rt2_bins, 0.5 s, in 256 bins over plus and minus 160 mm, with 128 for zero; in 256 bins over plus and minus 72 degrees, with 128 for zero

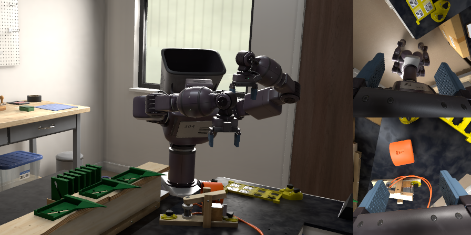R 854 -90 256, -1 1 -100, 15 99 1, 94. L 633 86 413, 0 0 -100, 0 -100 0, 94. Camera 2370 -745 654, -94 28 -18, 28 96 4

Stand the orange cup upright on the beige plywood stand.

0 127 122 117 129 130 57 0 128 128 128 128 128 128 0
